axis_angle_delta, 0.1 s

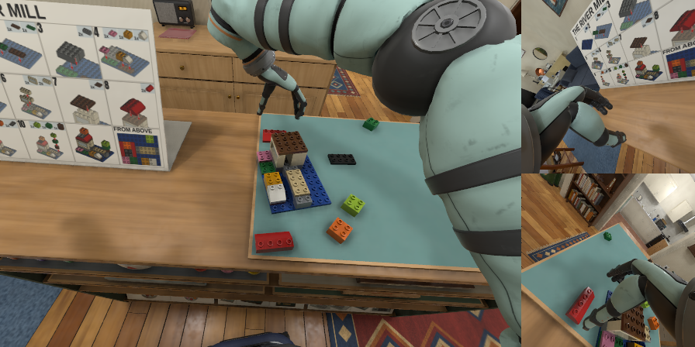R 646 -125 91, 1 0 -100, -15 -99 0, 78, tips 13 -6 105, 18 85 106, 4 85 105. L 437 322 151, 0 0 -100, -77 -64 0, 44, tips 12 -11 104, 18 -67 105, 3 -67 105. Base. Head -9 32. Camera 251 -12 346, 63 -13 -77, -14 -99 5

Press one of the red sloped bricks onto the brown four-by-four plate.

right position: 0.0 0.2 -1.7; rotation: -0.16 0.22 -0.96 0.3; gripper: 7.8; thumb: 0.0 0.0 0.0; index: 0.0 -0.1 -0.1; middle: 0.0 0.0 0.0
left position: 0.0 0.0 0.0; rotation: 0.99 0.01 -0.13 0.1; gripper: 4.4; thumb: 0.0 0.0 0.0; index: 0.0 0.0 0.0; middle: 0.0 0.0 0.0
base: 0.0 0.0 0.0
